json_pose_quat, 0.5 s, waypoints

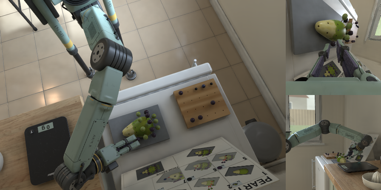R 744 -160 922, 2 78 -62, 8 62 78, 20. Base. Camera 861 -132 1699, -30 14 -94, 59 81 -6
{"arm": {"position": [0.744, -0.160, 0.922], "rotation": [0.010, -0.040, -0.900, -0.435], "gripper": 0.020}, "base": [0.000, 0.000, 0.000]}

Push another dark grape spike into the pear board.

{"arm": {"position": [0.750, -0.157, 0.939], "rotation": [-0.018, 0.015, -0.910, -0.415], "gripper": 0.025}}
